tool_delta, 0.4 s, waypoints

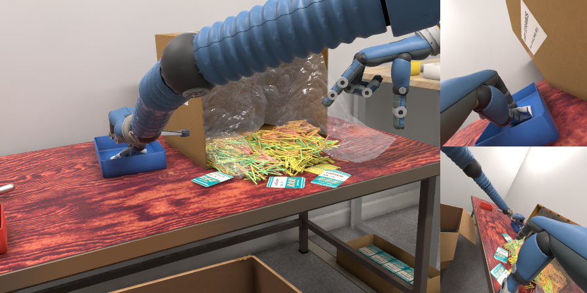R 352 267 1143, -32 95 0, -92 -31 25, 111, tips 27 -18 196, 27 167 197, 10 70 119, -19 65 106. L -310 411 1399, -28 79 55, 35 61 -71, 0, tips 26 -58 199, 30 -86 201, 11 -72 101, -19 -69 90. Camera 473, -2 29 96, 100 6 0

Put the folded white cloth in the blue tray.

R500500500t500501500i500500500m500500500r500500499 L499522509495501501501t501487496i502513496m500501501r500501500
